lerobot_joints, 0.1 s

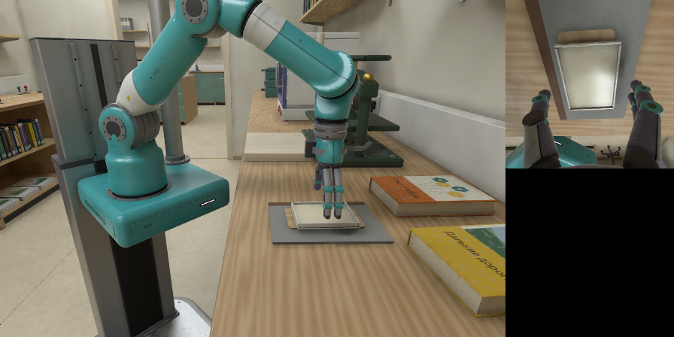R joints -29 36 87 -18 66 54, 444 214 56, 0 0 -100, 73 -68 0, 106, tips 0 -61 123, 10 60 123, -10 60 123. Torso joints 528. Camera 727 -253 317, -68 65 -35, 69 72 -1
{"j1.pos": -29.3, "j2.pos": 36.2, "j3.pos": 87.2, "j4.pos": -18.3, "j5.pos": 66.3, "j6.pos": 54.2, "grip.pos": 100, "thumb_x.pos": 0.0, "thumb_y.pos": -61.4, "thumb_z.pos": 122.6, "index_x.pos": 9.7, "index_y.pos": 60.3, "index_z.pos": 123.3, "middle_x.pos": -9.7, "middle_y.pos": 60.4, "middle_z.pos": 123.1, "t1.pos": 527.5}

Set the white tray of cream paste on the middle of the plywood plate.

{"j1.pos": -29.4, "j2.pos": 30.4, "j3.pos": 87.8, "j4.pos": -20.4, "j5.pos": 72.8, "j6.pos": 52.2, "grip.pos": 100, "thumb_x.pos": 0.0, "thumb_y.pos": -61.3, "thumb_z.pos": 122.7, "index_x.pos": 9.7, "index_y.pos": 60.5, "index_z.pos": 123.1, "middle_x.pos": -9.7, "middle_y.pos": 60.6, "middle_z.pos": 123.0, "t1.pos": 527.5}
